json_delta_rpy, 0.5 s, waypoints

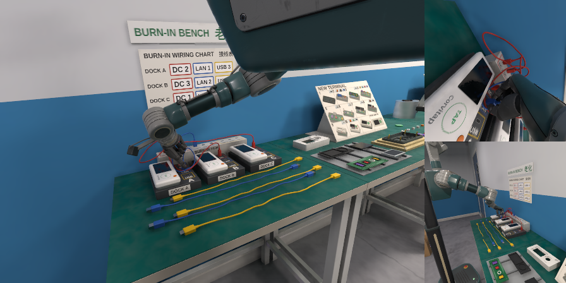R 559 -149 56, -15 -43 -89, 94 -33 0, 3, tips 15 33 124, 16 59 126, 6 43 74, -10 40 66, -22 40 59. Base. Camera -6 211 345, 70 -64 -31, -69 -72 -7

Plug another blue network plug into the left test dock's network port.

{"arm": {"position": {"x": -0.9, "y": 0.5, "z": -3.3}, "rotation": {"roll": 0.1, "pitch": -0.2, "yaw": 0.0}, "grip": 0.00, "thumb": {"thumb_x": 3.7, "thumb_y": 33.0, "thumb_z": -14.3}, "index": {"index_x": 6.1, "index_y": -29.7, "index_z": -15.2}, "middle": {"middle_x": 0.0, "middle_y": 0.1, "middle_z": -5.7}, "ring": {"ring_x": 0.1, "ring_y": -0.1, "ring_z": -5.7}, "little": {"little_x": 0.9, "little_y": 0.0, "little_z": -3.5}}}
